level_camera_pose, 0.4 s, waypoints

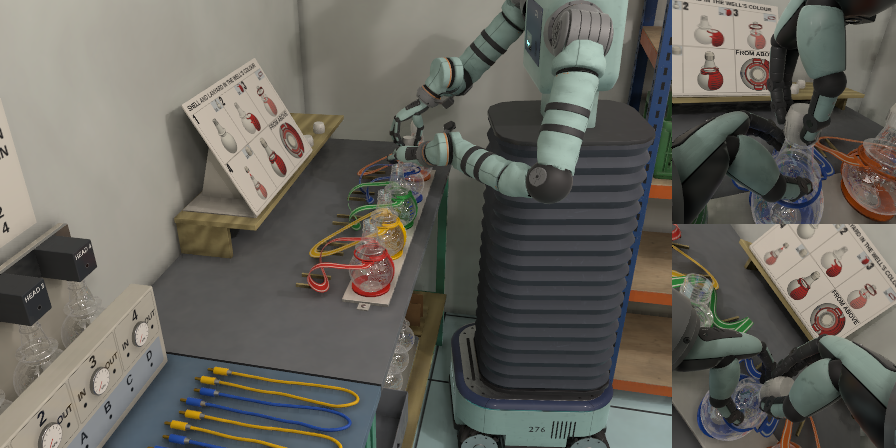R 158 624 1623, 0 100 0, -100 0 6, 24, tips 13 17 104, 19 51 105, 5 58 106. L 158 677 1622, 7 64 77, 98 9 -17, 43, tips 15 -11 104, 20 -62 105, 6 -70 105. Base. Camera 1596, -2 47 88, 100 5 0
R539656656500600500400500506024t500500500i500500500m500500500 L540669655507564577598509483043t500500500i500500500m500500500 B500500500

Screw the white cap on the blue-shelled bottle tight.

R540656656500600501400500504024t500499500i500501500m500501500 L539670655507564577598509483028t500478495i499509498m499507499
